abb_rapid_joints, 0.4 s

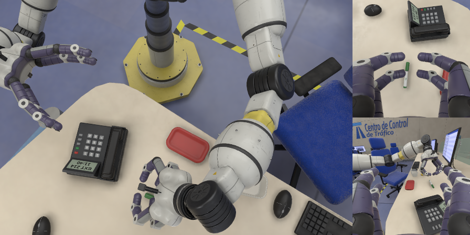R joints 34 25 -6 120 -84 71 -113, 649 -117 311, 22 97 -7, 97 -22 -5, 202, tips 29 -117 235, 29 116 235, -29 116 235, -29 -116 235. L joints 78 20 -47 59 -93 99 -151, 898 152 143, -3 -54 -84, -99 11 -3, 34, tips 29 30 211, 29 -30 211, -29 -30 211, -29 30 211. Torso joints 455. Camera 895 253 1031, -28 -5 -96, -17 99 0
T_ROB_R: MoveAbsJ [34.0,24.7,-5.5,119.6,-84.4,70.9,-113.4], vmax, fine, tool0;
T_ROB_R: g_MoveTo 201.7;
T_ROB_R: Set_thumb [29.5,-116.6,234.6];
T_ROB_R: Set_index [29.5,116.4,234.7];
T_ROB_R: Set_middle [-29.5,116.4,234.7];
T_ROB_R: Set_ring [-29.5,-116.4,234.7];
T_ROB_L: MoveAbsJ [78.0,19.9,-46.8,58.8,-92.9,98.8,-151.0], vmax, fine, tool0;
T_ROB_L: g_MoveTo 33.7;
T_ROB_L: Set_thumb [29.5,29.6,210.6];
T_ROB_L: Set_index [29.5,-29.7,210.5];
T_ROB_L: Set_middle [-29.5,-29.7,210.5];
T_ROB_L: Set_ring [-29.5,29.6,210.5];
Set_torso [455.1];

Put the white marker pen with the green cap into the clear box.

T_ROB_R: MoveAbsJ [33.9,24.7,-5.5,119.8,-84.5,70.8,-113.2], vmax, fine, tool0;
T_ROB_L: MoveAbsJ [80.4,14.0,-52.3,48.0,-96.5,99.2,-159.2], vmax, fine, tool0;
T_ROB_L: g_MoveTo 34.1;
T_ROB_L: Set_thumb [29.5,29.7,210.6];
T_ROB_L: Set_index [29.5,-29.9,210.4];
T_ROB_L: Set_middle [-29.5,-30.0,210.4];
T_ROB_L: Set_ring [-29.5,29.9,210.4];
